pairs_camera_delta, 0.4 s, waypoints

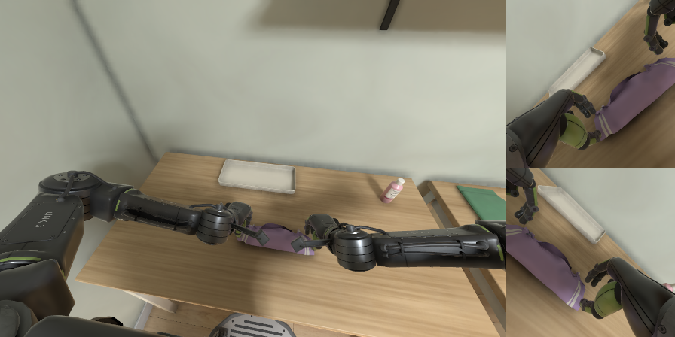R 181 216 582, -1 69 72, 1 -72 69, 31, tips 15 24 125, 24 70 125, 6 70 125, -10 41 65, -21 39 60. L -33 190 610, 1 70 72, -32 68 -66, 31, tips 15 -24 125, 23 -70 125, 6 -70 125, -10 -40 66, -22 -39 60. Base. Camera 1430, 0 -69 -72

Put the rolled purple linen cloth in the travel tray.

R: position x=-1 y=+31 z=+31 rotation rx=-0.1 ry=+0.3 rz=+0.2 grip=+1 thumb thumb_x=+0 thumb_y=+0 thumb_z=+0 index index_x=+0 index_y=+0 index_z=+0 middle middle_x=+1 middle_y=+0 middle_z=+0 ring ring_x=+0 ring_y=+0 ring_z=+0 little little_x=+0 little_y=+0 little_z=+0 | L: position x=-1 y=+30 z=+31 rotation rx=-0.1 ry=+0.3 rz=+0.6 thumb thumb_x=+0 thumb_y=+1 thumb_z=+0 index index_x=+0 index_y=+0 index_z=+0 middle middle_x=+0 middle_y=+1 middle_z=+0 ring ring_x=+0 ring_y=+0 ring_z=+0 little little_x=+0 little_y=+0 little_z=+0 | base forward=+0 left=+0 turn_left=+0.0
